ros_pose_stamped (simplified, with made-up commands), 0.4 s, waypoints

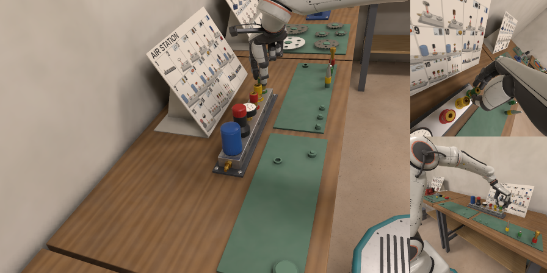R 666 -169 91, 0 0 -100, 44 -90 0, 25, tips 20 43 176, 34 89 178, 8 90 178, -14 60 80, -31 59 72. Base. Camera 396 801 598, 38 -72 -58, -92 -37 -13
pose: {position: {x: 0.6656, y: -0.1694, z: 0.0907}, orientation: {x: 0.974, y: 0.227, z: -0.001, w: 0.001}}
gripper: {position: 0.0250}
thumb: {thumb_x: 0.0204, thumb_y: 0.0428, thumb_z: 0.1763}
index: {index_x: 0.0339, index_y: 0.0885, index_z: 0.1782}
middle: {middle_x: 0.0083, middle_y: 0.0898, middle_z: 0.1777}
ring: {ring_x: -0.0142, ring_y: 0.0602, ring_z: 0.0799}
little: {little_x: -0.0311, little_y: 0.0593, little_z: 0.0724}
base: {forward: 0.0000, left: 0.0000, turn_left: 0.000}

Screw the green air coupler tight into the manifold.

pose: {position: {x: 0.6654, y: -0.1692, z: 0.0908}, orientation: {x: 0.971, y: 0.241, z: -0.001, w: 0.001}}
gripper: {position: 0.0277}
thumb: {thumb_x: 0.0205, thumb_y: 0.0423, thumb_z: 0.1763}
index: {index_x: 0.0340, index_y: 0.0913, index_z: 0.1783}
middle: {middle_x: 0.0093, middle_y: 0.0916, middle_z: 0.1777}
ring: {ring_x: -0.0141, ring_y: 0.0578, ring_z: 0.0872}
little: {little_x: -0.0312, little_y: 0.0566, little_z: 0.0782}
base: {forward: 0.0000, left: 0.0002, turn_left: 0.000}
